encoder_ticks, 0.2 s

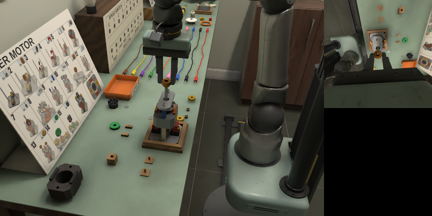R joints -97 -11 -53 93 -9 94 -47, 341 192 195, 0 0 -100, 100 0 0, 23. Torso joints 250. Camera 210 873 597, 17 -80 -58, -98 -20 0
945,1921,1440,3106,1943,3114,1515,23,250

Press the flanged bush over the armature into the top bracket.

945,1920,1439,3107,1945,3113,1514,13,250
